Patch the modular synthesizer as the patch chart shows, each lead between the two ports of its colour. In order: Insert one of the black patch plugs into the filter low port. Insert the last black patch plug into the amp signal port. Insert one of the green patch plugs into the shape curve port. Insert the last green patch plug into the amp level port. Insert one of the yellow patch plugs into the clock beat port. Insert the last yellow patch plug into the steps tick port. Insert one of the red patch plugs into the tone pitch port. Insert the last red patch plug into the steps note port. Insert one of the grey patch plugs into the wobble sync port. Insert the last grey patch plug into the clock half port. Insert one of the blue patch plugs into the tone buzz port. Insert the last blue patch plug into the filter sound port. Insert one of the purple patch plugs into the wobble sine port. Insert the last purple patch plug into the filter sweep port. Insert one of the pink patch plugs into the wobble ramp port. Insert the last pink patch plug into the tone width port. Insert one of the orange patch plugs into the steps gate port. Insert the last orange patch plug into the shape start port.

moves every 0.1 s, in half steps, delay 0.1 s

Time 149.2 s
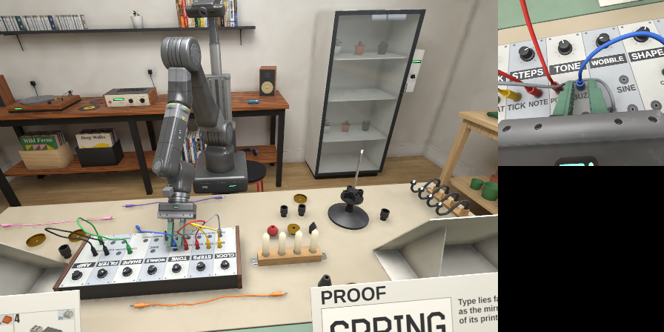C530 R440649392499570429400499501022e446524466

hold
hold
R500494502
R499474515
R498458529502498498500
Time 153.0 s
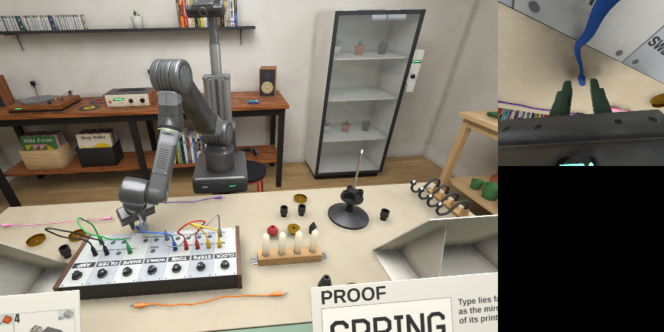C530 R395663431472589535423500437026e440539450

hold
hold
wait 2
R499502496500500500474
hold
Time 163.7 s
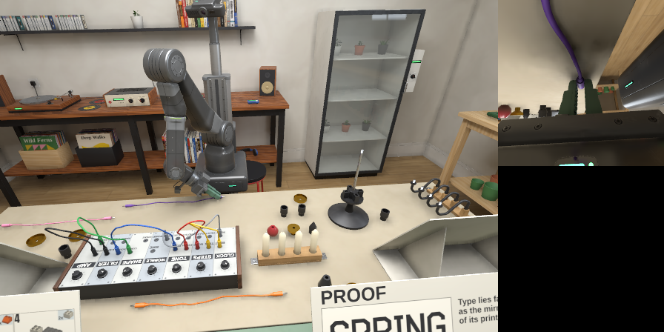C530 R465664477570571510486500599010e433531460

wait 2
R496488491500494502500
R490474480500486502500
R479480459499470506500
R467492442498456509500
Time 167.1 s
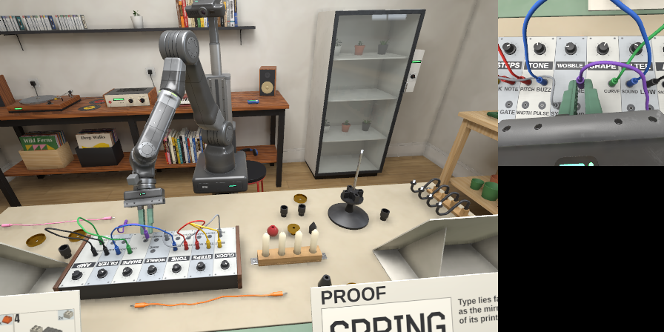C530 R422639393514574434402500479010e440521472

R512526489493494497500
hold
R502502500500498500500
hold
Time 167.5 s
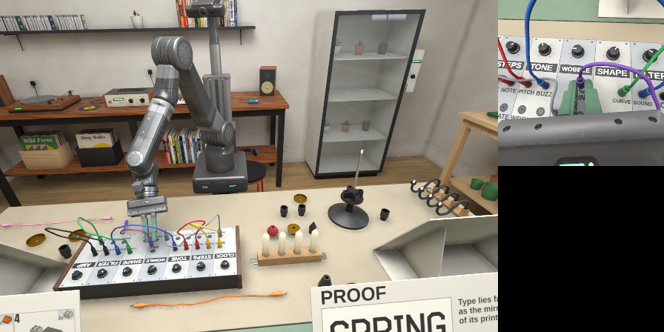C530 R424643392517571432403500475010e438523469

hold
R501506494
R498510492
R498510492
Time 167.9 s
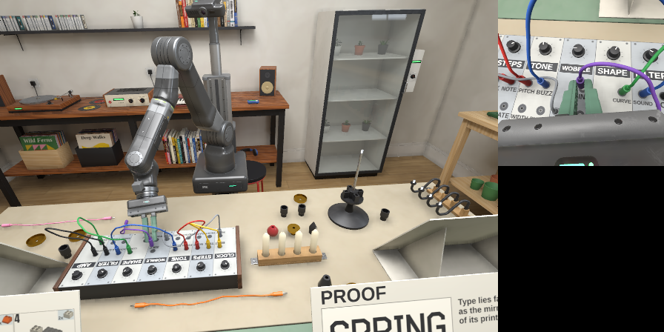C530 R424644391518571432403500475010e438524468

R499510496
R500512498
R500514498
hold
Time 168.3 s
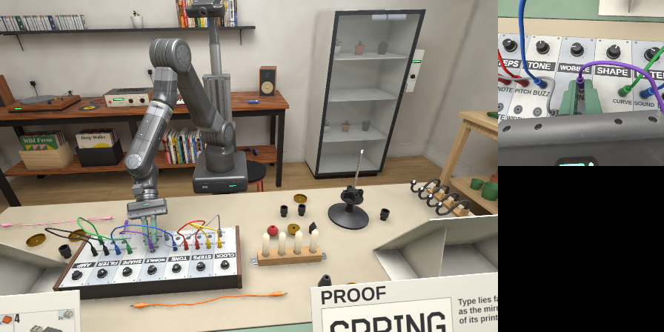C530 R423646391518571431403500475010e437525467

hold
hold
hold
R501510496
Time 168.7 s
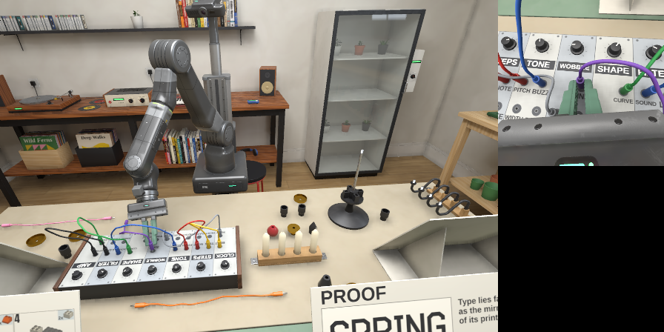C530 R423646391518571432403500475010e436525467

R499516496
R499520496
R500520498
R501520496
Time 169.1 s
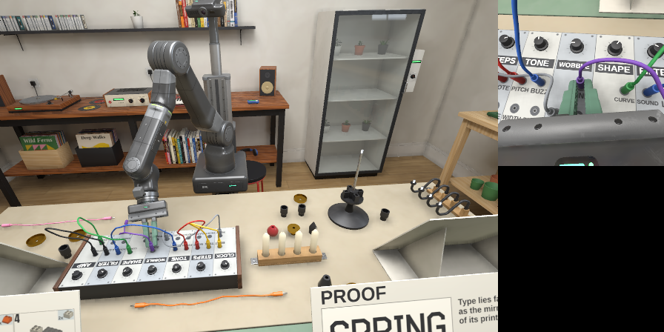C530 R423648391518570431403500475010e435527465

R501516496
hold
hold
R501510496
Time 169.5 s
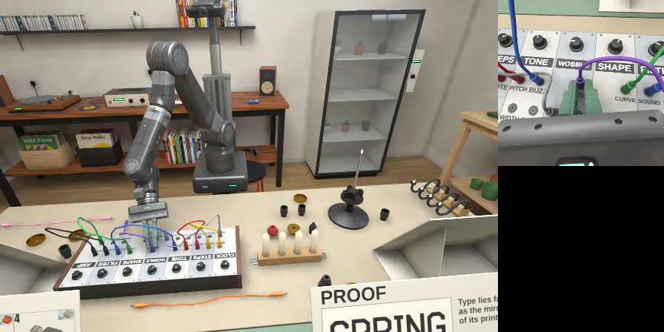C530 R423649391518570431403500475010e435527465

R501504496
hold
hold
R501502496502500500516
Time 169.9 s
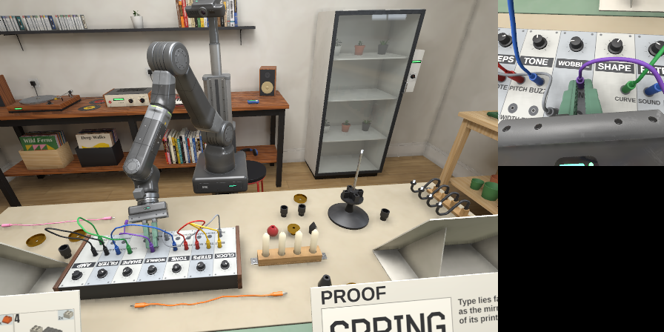C530 R423649391518571431403500475010e435527465

hold
hold
hold
R500500500
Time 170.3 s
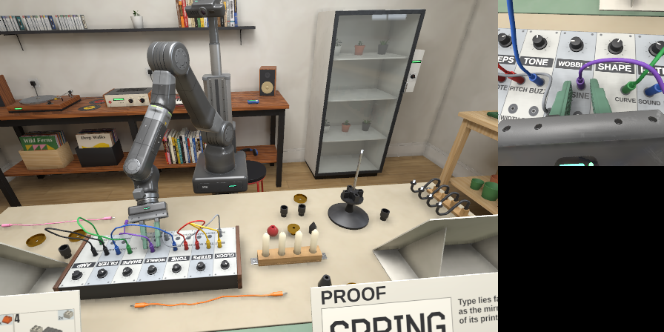C530 R424649391518571432403500475026e436527465

R497482515
R492464530
R486452538504498501500
R480454539513494503500
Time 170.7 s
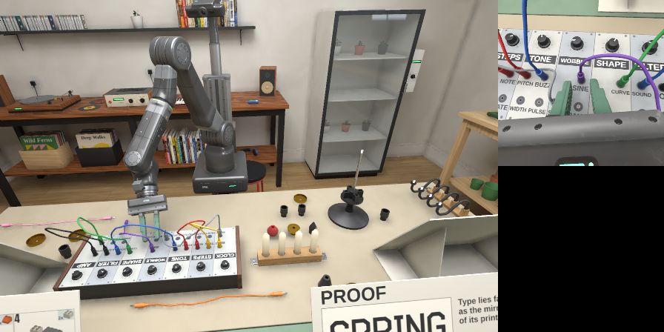C530 R422642397518572433403500474026e437521473

R473474534526488509500
R464500532540484514500
R443520530551486518500
R427526534558488523500
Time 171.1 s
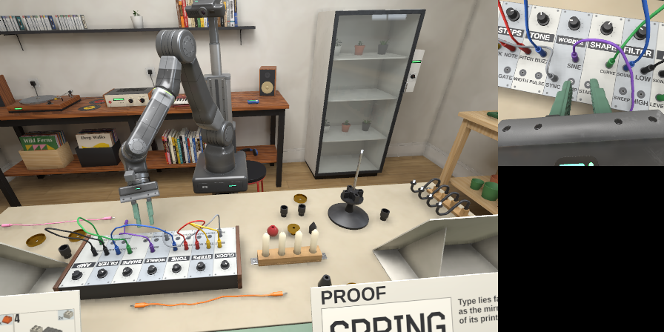C530 R413640406517588456407500465026e440520475

R423516533560492524500
R429500529559498526500
R440492525559500526500
R454490522561500526500
